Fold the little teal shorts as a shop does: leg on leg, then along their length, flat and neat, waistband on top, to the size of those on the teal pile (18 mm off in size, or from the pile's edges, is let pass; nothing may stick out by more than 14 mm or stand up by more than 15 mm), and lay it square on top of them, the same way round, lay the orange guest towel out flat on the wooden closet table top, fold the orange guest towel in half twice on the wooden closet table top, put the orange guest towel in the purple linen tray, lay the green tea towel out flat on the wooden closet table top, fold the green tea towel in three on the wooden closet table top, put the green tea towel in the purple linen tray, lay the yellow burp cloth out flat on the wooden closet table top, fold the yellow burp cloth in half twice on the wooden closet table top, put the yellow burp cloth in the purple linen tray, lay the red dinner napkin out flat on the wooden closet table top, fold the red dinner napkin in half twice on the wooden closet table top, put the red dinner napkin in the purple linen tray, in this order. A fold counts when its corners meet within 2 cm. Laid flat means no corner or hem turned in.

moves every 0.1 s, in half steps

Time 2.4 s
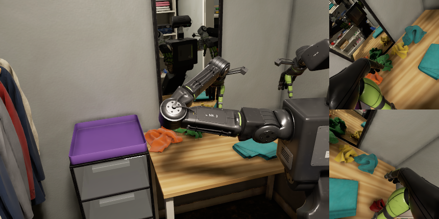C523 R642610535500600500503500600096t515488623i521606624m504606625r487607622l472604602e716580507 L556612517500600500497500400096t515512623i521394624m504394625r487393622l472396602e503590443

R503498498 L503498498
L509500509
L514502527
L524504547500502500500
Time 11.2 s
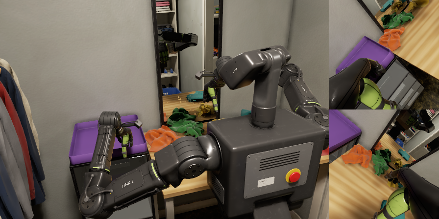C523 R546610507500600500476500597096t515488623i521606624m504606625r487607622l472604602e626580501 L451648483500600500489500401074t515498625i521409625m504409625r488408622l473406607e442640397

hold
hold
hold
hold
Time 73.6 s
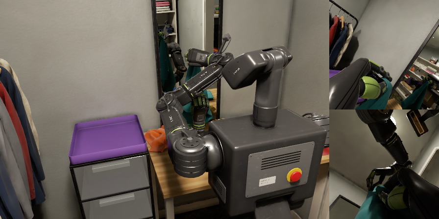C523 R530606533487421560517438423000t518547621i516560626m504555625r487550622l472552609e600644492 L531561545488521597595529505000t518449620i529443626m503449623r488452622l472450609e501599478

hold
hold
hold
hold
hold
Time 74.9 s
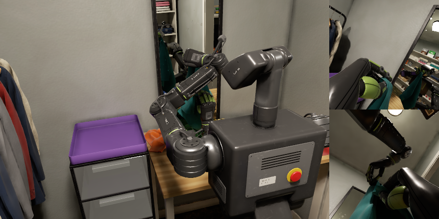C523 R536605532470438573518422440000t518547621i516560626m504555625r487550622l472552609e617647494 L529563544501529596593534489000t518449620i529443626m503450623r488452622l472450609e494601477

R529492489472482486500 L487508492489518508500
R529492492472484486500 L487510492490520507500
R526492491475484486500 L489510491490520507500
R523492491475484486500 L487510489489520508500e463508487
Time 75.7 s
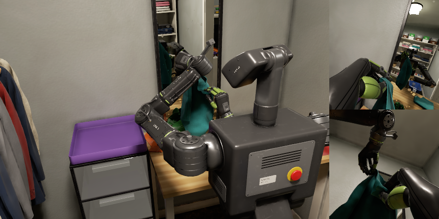C523 R545604529442478579510402480000t518547621i516559626m504554625r487550622l472552609e646642491 L525569540523546586581540457000t518449620i529443626m503450623r488452622l472450609e479606472

R521490492474482484500 L485514486490518507500
R520488493474484484500 L485514486489518508500
R520488493472488486500m500491496e545460497 L487514485488520511500
R517488493471490487500e540458498 L485514483489520513500
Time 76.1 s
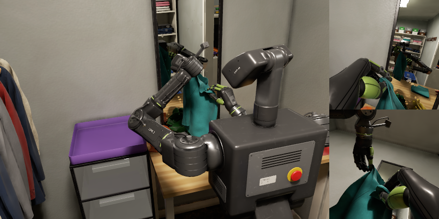C523 R549603528433501574500400501000t518547621i516559626m504554625r487550622l472552609e657635489 L522573537531554578571541443000t518449620i529443626m503450623r488452622l472450609e472609468

R517490493469494485500e535458497 L487516482490520517500
R517490493469496485500l500499500e530454498 L486516481491520521500
R515492494469498485500 L486520478491520521500
R514490495469498485500 L487520475491520521500
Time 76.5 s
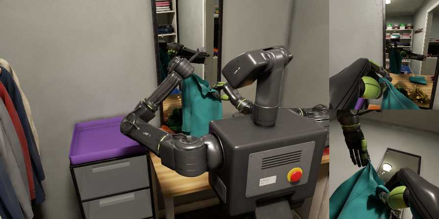C523 R553603527432525569489404524000t518548621i516559626m503553624r487550622l472551610e664626489 L519578533533564569555546431000t518448620i529443626m503450623r488452622l472450609e465611463

R512488493469498485500 L487522472491520521500
R514488492467498485500 L486522471491520521500
R515488494467498485500 L485524469491518521500e468500469
R512490493468496484500 L486526468491520521500
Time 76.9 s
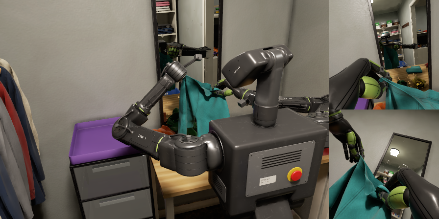C523 R556601526435547559478414545000t518548621i516559626m503553624r487550622l472551609e668614488 L516584527531574560537549421000t518448620i529443626m503450623r488452622l472450609e458612457

R511490495469496485500 L486528468491520521500
R511490495469498485500 L486530468491520521500
R511490495468498484500 L485528466491520521500
R511490495467498485500 L486530463489520523500
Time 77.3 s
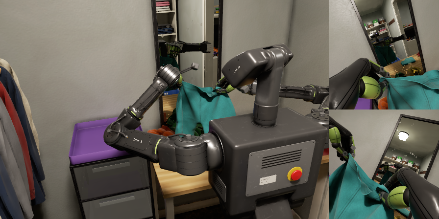C523 R558600525440567545468429563000t518548621i516559626m503552624r487550622l472551609e670603487 L513591520526582550516548414000t518448620i529443626m503450623r488452622l472450609e452613450

R509488496467498485500e501448494 L487530462489520523500
R509490496469498485500e496452495 L487530462491518521500
R506490495475498489500 L489526468493516518500
R504492495481498491500 L492516476495512511500
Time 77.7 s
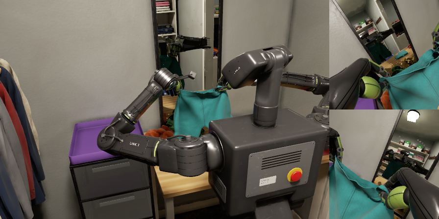C523 R560599523446579529461447575000t519548621i516559626m503552624r487550622l472551609e670593486 L510598513519589542498543410000t518448620i529443626m503450623r488452622l472450609e447614444

R502496496491498494500 L495510486496506505500
hold
hold
hold
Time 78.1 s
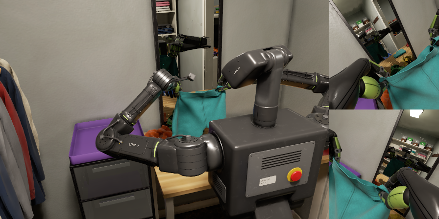C523 R560599523447581526460449576000t519548621i516559626m503552624r487550622l472551609e670592486 L510599512519589541496542409000t518448620i529443626m503450623r488452622l472450609e446614442

hold
hold
hold
hold
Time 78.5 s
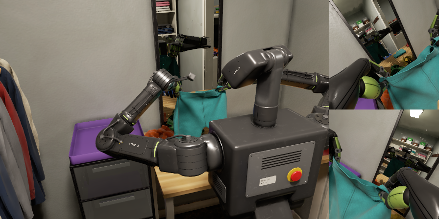C523 R560599523447581526460449576000t519548621i516559626m503552624r487550622l472551609e670592486 L510599512519589541497542409000t518448620i529443626m503450623r488452622l472450609e446614442

hold
hold
hold
hold
